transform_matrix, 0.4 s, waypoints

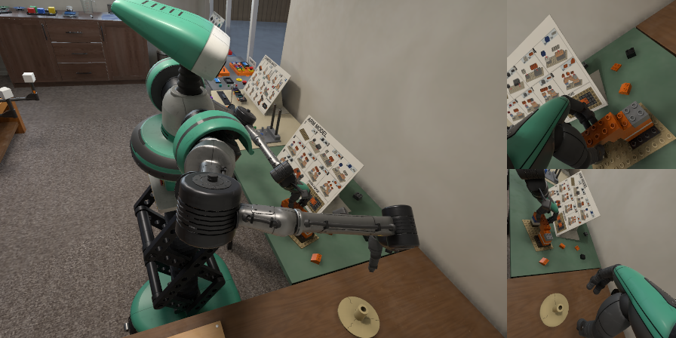R 307 -546 331, 8 -12 -99, 78 63 -1, 50, tips 15 14 124, 24 79 125, 6 79 125, -10 40 66, -21 40 59. L 383 -160 107, 0 0 -100, -99 -16 0, 31, tips 16 -22 124, 24 -68 125, 7 -68 125, -10 -43 56, -22 -42 51. Base. Camera -190 -782 884, 40 69 -60, 90 -42 11
right matrix: -0.626 0.776 0.079 0.307 0.767 0.631 -0.119 -0.546 -0.142 -0.014 -0.990 0.331; gripper: 0.050; thumb: 0.015 0.014 0.124; index: 0.024 0.079 0.125; middle: 0.006 0.079 0.125; ring: -0.010 0.040 0.066; little: -0.021 0.040 0.059
left matrix: 0.165 -0.986 0.001 0.383 -0.986 -0.165 -0.003 -0.160 0.003 0.000 -1.000 0.107; gripper: 0.031; thumb: 0.016 -0.022 0.124; index: 0.024 -0.068 0.125; middle: 0.007 -0.068 0.125; ring: -0.010 -0.043 0.056; little: -0.022 -0.042 0.051
base: 0.000 0.000 0.000

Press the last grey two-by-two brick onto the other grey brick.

right matrix: -0.616 0.785 0.070 0.307 0.776 0.619 -0.119 -0.547 -0.137 -0.019 -0.990 0.330; thumb: 0.015 0.013 0.124; index: 0.024 0.080 0.125; ring: -0.010 0.040 0.065
left matrix: 0.164 -0.986 0.000 0.383 -0.986 -0.164 0.007 -0.159 -0.007 -0.001 -1.000 0.106; gripper: 0.050; thumb: 0.015 -0.014 0.124; index: 0.024 -0.079 0.125; middle: 0.007 -0.079 0.125; ring: -0.010 -0.041 0.064; little: -0.021 -0.038 0.056
base: 0.000 0.000 -0.001
